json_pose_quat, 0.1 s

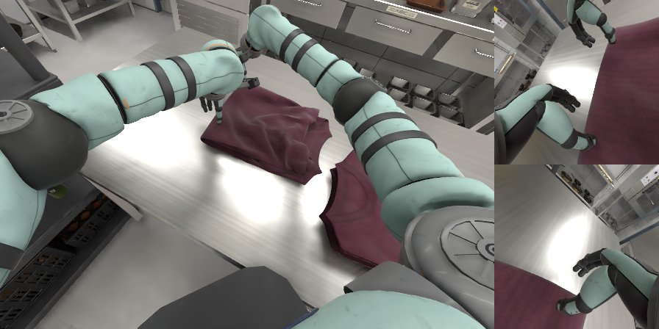R 709 -266 57, -9 -4 -100, 92 38 -10, 52, tips 12 7 104, 18 71 105, 3 72 105. L 588 -150 55, -10 -2 -99, -99 -14 10, 52, tips 12 -7 104, 18 -71 105, 3 -72 105. Base. Head -24 46. Camera 174 -35 461, 47 -28 -84, -40 -91 8
{"right": {"position": [0.709, -0.266, 0.057], "rotation": [0.029, -0.558, -0.829, 0.041], "gripper": 0.052, "thumb": [0.012, 0.007, 0.104], "index": [0.018, 0.071, 0.105], "middle": [0.003, 0.072, 0.105]}, "left": {"position": [0.588, -0.150, 0.055], "rotation": [0.040, 0.754, -0.655, -0.033], "gripper": 0.052, "thumb": [0.012, -0.007, 0.104], "index": [0.018, -0.071, 0.105], "middle": [0.003, -0.072, 0.105]}, "base": [0.000, 0.000, 0.000], "head": [-0.420, 0.803]}

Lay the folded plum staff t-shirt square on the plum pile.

{"right": {"position": [0.710, -0.265, 0.052], "rotation": [0.027, -0.558, -0.829, 0.040]}, "left": {"position": [0.590, -0.149, 0.049], "rotation": [0.039, 0.753, -0.656, -0.033]}, "head": [-0.418, 0.803]}
